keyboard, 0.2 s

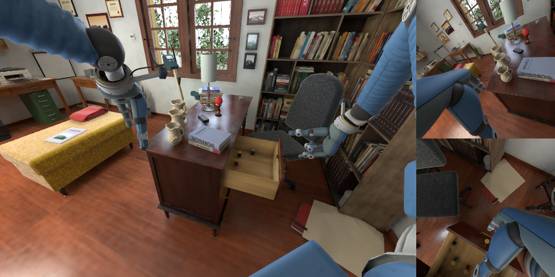R 499 485 709, -74 50 44, 52 85 -10, 100, tips 27 -11 198, 27 162 199, 11 67 122, -19 63 107. L -255 292 521, 0 100 0, 38 0 -92, 154, tips 26 17 196, 37 -167 198, 7 -168 200, -22 -169 194. Camera 731, 0 53 85, 100 0 0

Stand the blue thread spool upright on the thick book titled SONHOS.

R> z10 middle 0 1 -1
